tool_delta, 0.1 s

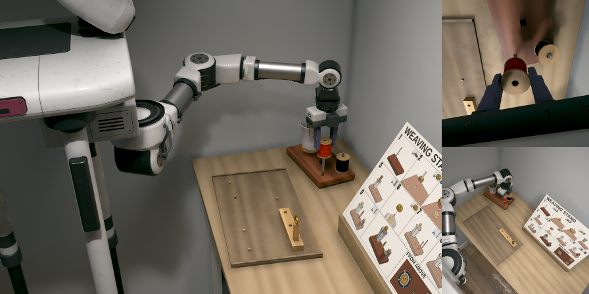R 278 876 1483, 0 100 0, 94 0 34, 40. Base. Camera 1857, -2 51 86, 100 4 0

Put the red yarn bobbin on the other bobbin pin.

R500500503500500500497
